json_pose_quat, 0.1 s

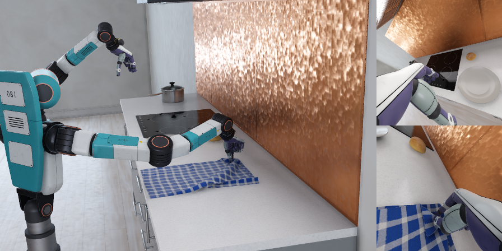R 635 -571 933, 1 0 -100, 100 1 1, 0, tips 16 44 120, 17 55 121, 7 33 70, -8 29 64, -17 31 56. L 561 -54 1314, 0 0 -100, -100 0 0, 93, tips 15 10 122, 21 -103 119, 4 -105 123, -13 -106 119, -28 -102 98. Camera -1073 -1524 1615, 79 55 -26, 56 -83 -5
{"right": {"position": [0.635, -0.571, 0.933], "rotation": [0.002, 0.704, 0.711, 0.003], "gripper": 0.000, "thumb": [0.016, 0.044, 0.120], "index": [0.017, 0.055, 0.121], "middle": [0.007, 0.033, 0.070], "ring": [-0.008, 0.029, 0.064], "little": [-0.017, 0.031, 0.056]}, "left": {"position": [0.561, -0.054, 1.314], "rotation": [0.000, 0.707, -0.707, 0.000], "gripper": 0.093, "thumb": [0.015, 0.010, 0.122], "index": [0.021, -0.103, 0.119], "middle": [0.004, -0.105, 0.123], "ring": [-0.013, -0.106, 0.119], "little": [-0.028, -0.102, 0.098]}}

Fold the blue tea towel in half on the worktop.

{"right": {"position": [0.631, -0.572, 0.933], "thumb": [0.018, 0.056, 0.115], "index": [0.020, 0.040, 0.115], "middle": [0.007, 0.033, 0.074], "ring": [-0.009, 0.028, 0.068], "little": [-0.017, 0.031, 0.060]}, "left": {"position": [0.560, -0.054, 1.314]}}
